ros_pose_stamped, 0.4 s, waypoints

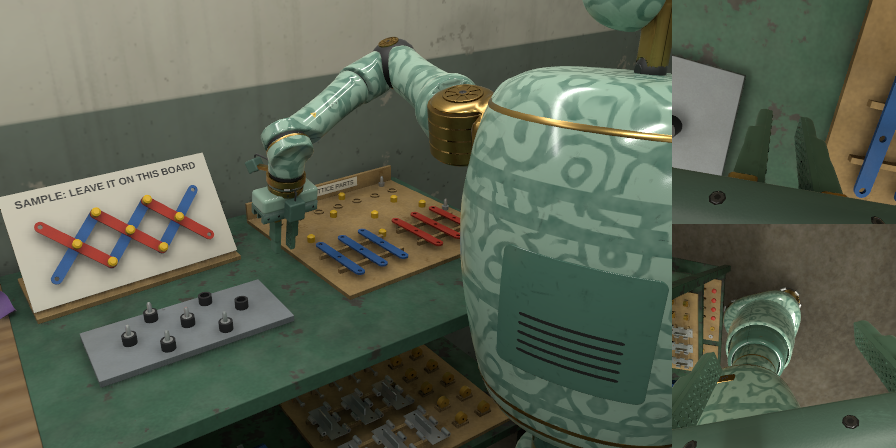R 344 -201 332, 0 0 -100, 0 -100 0, 110. L 14 566 86, 6 17 -98, 93 -36 0, 21. Base. Camera -804 -140 628, 74 53 -42, 57 -82 -3
right_pose: {position: {x: 0.3441, y: -0.2010, z: 0.3317}, orientation: {x: 1.000, y: 0.000, z: 0.000, w: 0.001}}
right_gripper: {position: 0.1100}
left_pose: {position: {x: 0.0142, y: 0.5661, z: 0.0865}, orientation: {x: -0.822, y: -0.562, z: -0.075, w: 0.053}}
left_gripper: {position: 0.0205}
base: {forward: 0.0000, left: 0.0000, turn_left: 0.000}

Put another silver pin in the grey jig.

right_pose: {position: {x: 0.3439, y: -0.2011, z: 0.3317}, orientation: {x: 1.000, y: 0.000, z: -0.001, w: 0.000}}
left_pose: {position: {x: 0.1737, y: 0.5905, z: 0.0868}, orientation: {x: -0.821, y: -0.559, z: -0.097, w: 0.064}}
